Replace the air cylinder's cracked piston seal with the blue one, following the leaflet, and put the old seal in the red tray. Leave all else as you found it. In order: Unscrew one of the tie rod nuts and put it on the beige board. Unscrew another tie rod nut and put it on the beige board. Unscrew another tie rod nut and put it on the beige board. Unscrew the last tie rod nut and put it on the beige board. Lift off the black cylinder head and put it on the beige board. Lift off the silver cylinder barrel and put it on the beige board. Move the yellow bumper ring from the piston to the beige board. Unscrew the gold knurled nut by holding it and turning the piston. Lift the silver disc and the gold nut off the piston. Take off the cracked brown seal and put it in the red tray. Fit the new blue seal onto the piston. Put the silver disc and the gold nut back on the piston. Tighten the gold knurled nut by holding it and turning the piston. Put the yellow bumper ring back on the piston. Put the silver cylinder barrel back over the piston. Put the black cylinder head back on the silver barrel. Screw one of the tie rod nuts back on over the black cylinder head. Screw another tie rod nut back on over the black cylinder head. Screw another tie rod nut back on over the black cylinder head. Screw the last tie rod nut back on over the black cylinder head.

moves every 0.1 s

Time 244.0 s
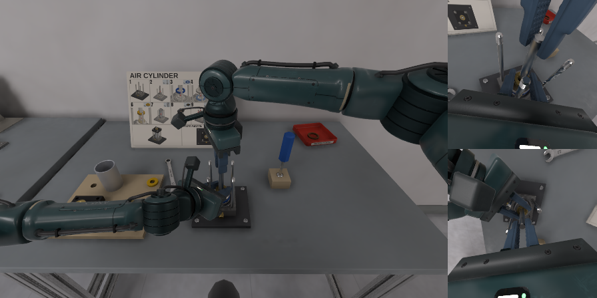C538 R496584339501600500467500594013e565528309 L497604341551550570581500441029e395571291 E500538

R500500500500462500500
R500500500500444500500
R501500500500439500500
R501500500500437500500e502503500
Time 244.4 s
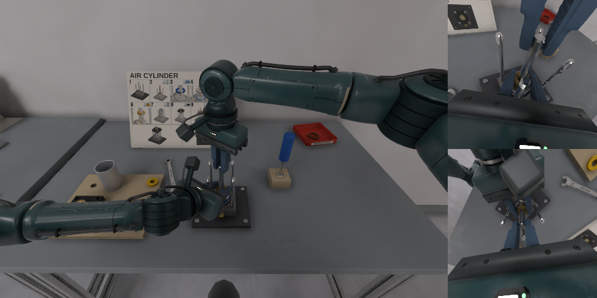C538 R496584339500600501415500552013e565531310 L497604341551550570581500441029e395571291 E500538

R501500500500438500500 L500501500
R501500499500438499500
R501500500500437499500e501503500
R501500500500437499500
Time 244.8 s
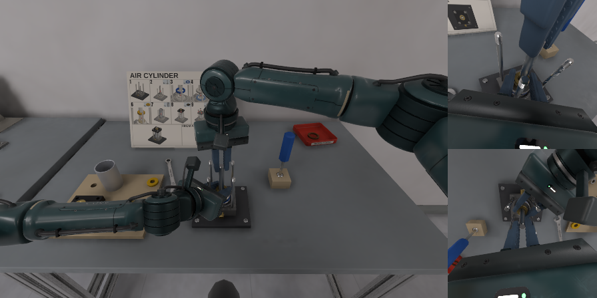C538 R496584339499600501406500466013e565532310 L497604341551550570581500441029e395571291 E500538

R501500500500438499500
R501500500500437499500e500502500
R501501500500437500500
R501501500500437500500
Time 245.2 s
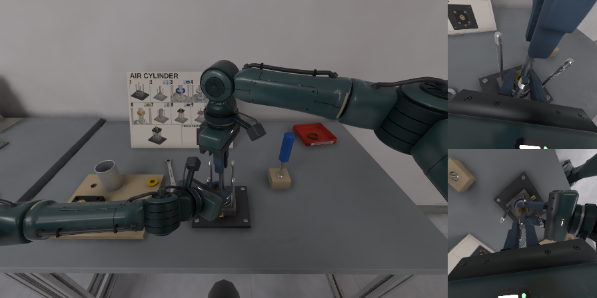C538 R495584339499600501468500405013e565533310 L497604341551550570581500441029e395571291 E500538

R501501501500437499500e500503500
R500501501500437499500
R500501501500437499500e499501500 L499501501
R500500501500437500500
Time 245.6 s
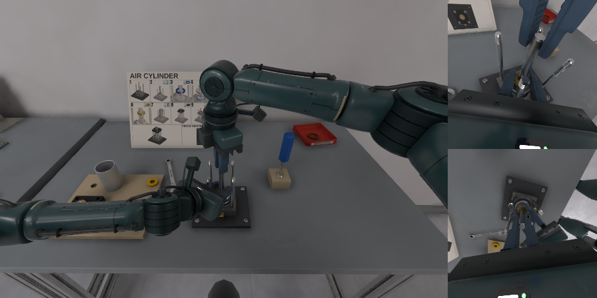C538 R495584339499600500554500416013e565535310 L497604341551550570581500441029e395571291 E500538

R501500500500437500500
R501500500500437500500e500500500
R500500500500437500500
R500500501500437500500
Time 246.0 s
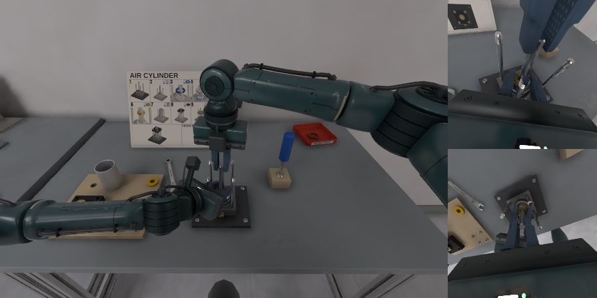C538 R496584339500600499600500490013e565535310 L497604341551550570581500441029e395571291 E500538

R500500501500438500500e500500500
R500500500500443500500 L500500500
R500501500500453500500
R500501500500467500500
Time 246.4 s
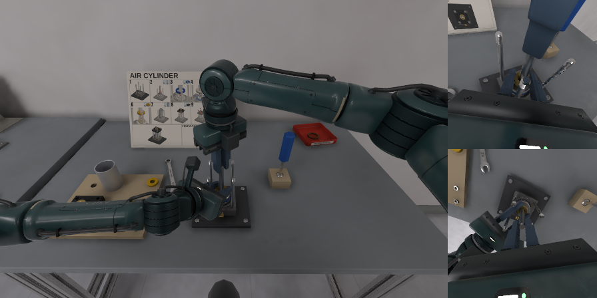C538 R496584339500600499576500565013e565536310 L497604341551550570581500442029e395571291 E500538

R500501499500482500500
R500501499500492500500
L499500500
hold
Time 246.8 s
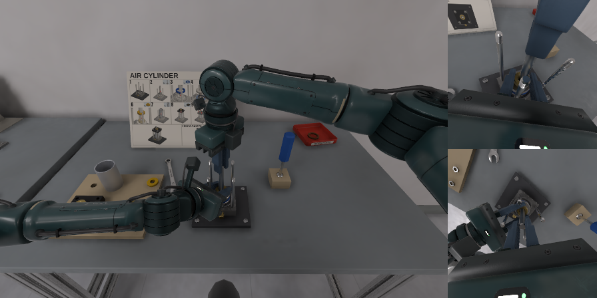C538 R496584339500600499564500577013e565536310 L497604341551550570581500441029e395571291 E500538

hold
R500500500500500500515
R500500500500500500508
hold
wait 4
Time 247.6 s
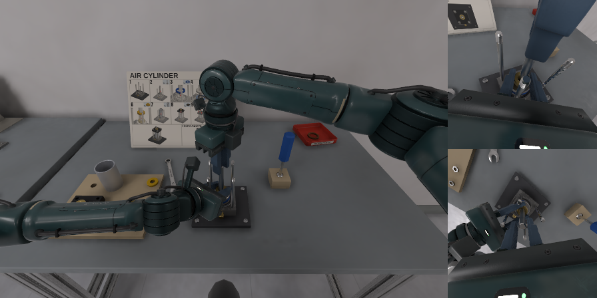C538 R496584339500600499564500577021e565536310 L497604341551550570581500441029e395571291 E500538

hold
R500500500500514500500
R500501500500537500500e500498500
R500501500500555500500
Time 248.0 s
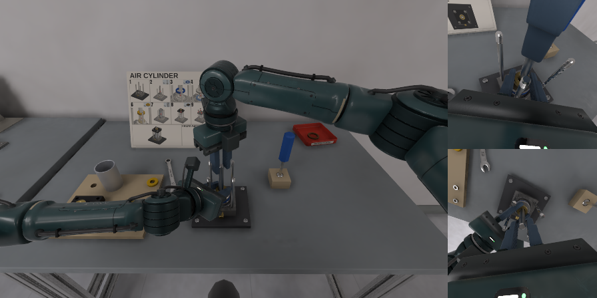C538 R496585339500600499586500551021e565536310 L497604341551550570581500441029e395571291 E500538

R501500500500561500500
R501500500500563500500e500497500
R500500501500563500500
R499499500500562500500
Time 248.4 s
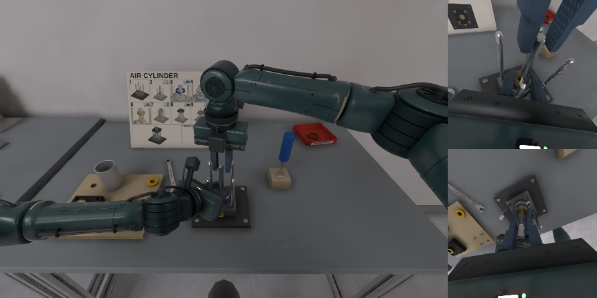C538 R496584339499600500593500464021e565535310 L497604341551550570581500441029e395571291 E500538

R499500500500563500500e499497500
R499501499500563500500
R499500499500562500500
R499500499500563500500e501496499
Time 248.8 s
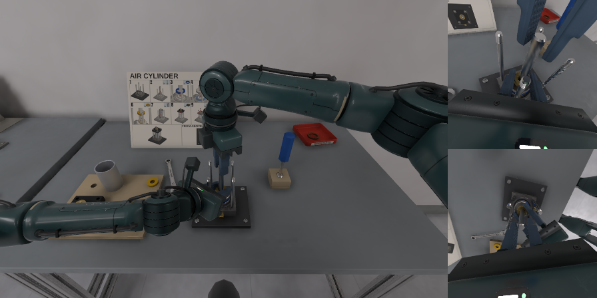C538 R495585339499600500530501405021e565535310 L497604341551550570581500441029e395571291 E500538

R500499500500562500500
R500499501500563500500
R500500501499563500500e499498500
R500501500499563500500
